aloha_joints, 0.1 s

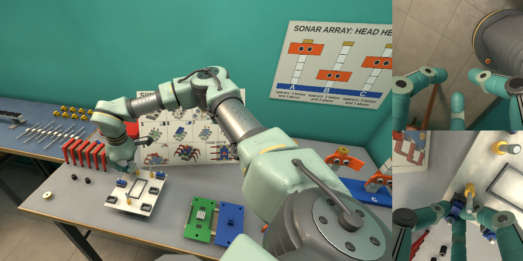R joints 93 37 -108 89 -119 87 89, 566 -236 78, 10 -5 -99, -48 87 -9, 8, tips 0 -17 147, 8 6 145, -7 6 145. L joints 109 63 -83 129 -114 129 -67, 347 287 282, 0 0 -100, 0 -100 0, 30, tips 0 23 147, 20 -11 147, -20 -11 147. Torso joints 356. Base. Head -47 38. Camera 84 -63 603, 53 -58 -62, -74 -68 0
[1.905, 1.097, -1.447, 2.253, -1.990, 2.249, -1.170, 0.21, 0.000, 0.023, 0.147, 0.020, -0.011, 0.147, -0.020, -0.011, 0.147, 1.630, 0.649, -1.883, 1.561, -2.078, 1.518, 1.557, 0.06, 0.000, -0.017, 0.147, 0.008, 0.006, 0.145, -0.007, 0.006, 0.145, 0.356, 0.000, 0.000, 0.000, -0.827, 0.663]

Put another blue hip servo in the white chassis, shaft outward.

[1.905, 1.097, -1.448, 2.252, -1.991, 2.249, -1.170, 0.21, 0.000, 0.023, 0.147, 0.020, -0.012, 0.147, -0.020, -0.012, 0.147, 1.632, 0.649, -1.882, 1.559, -2.077, 1.518, 1.554, 0.00, 0.000, -0.015, 0.146, 0.007, 0.005, 0.145, -0.007, 0.005, 0.145, 0.356, 0.000, 0.000, 0.000, -0.827, 0.663]
